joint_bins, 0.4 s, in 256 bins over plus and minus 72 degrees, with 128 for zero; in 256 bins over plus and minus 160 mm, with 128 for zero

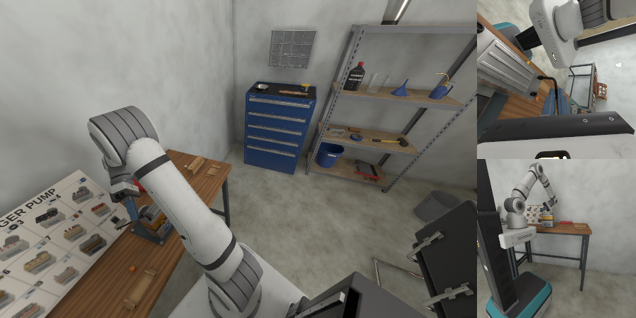R joints -3 36 97 18 103 114, 442 85 982, -81 26 -52, -45 30 84, 4. Torso joints 455. Base. Head -51 40. Camera -23 84 1496, 48 -59 -64, -77 -63 0

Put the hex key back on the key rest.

131 127 129 131 129 118 0 128 128 128 128 128 128
